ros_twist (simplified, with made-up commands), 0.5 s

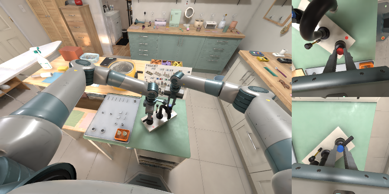R 661 -86 120, -1 0 -100, -13 -99 0, 24. L 533 56 121, 0 1 -100, -100 1 0, 24. Base. Head 10 48. Camera 133 15 777, 66 12 -75, 17 -98 0

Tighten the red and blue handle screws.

right_twist: {linear: {x: 0.001, y: -0.001, z: -0.001}, angular: {x: 0.00, y: 0.00, z: -2.15}}
right_gripper: {position: 0.000}
left_twist: {linear: {x: -0.001, y: 0.001, z: 0.001}, angular: {x: -0.01, y: 0.00, z: -2.14}}
left_gripper: {position: 0.000}
cmd_vel: {linear: {x: 0.000, y: 0.000}, angular: {z: 0.000}}
head: {pan: 0.00, tilt: 0.00}
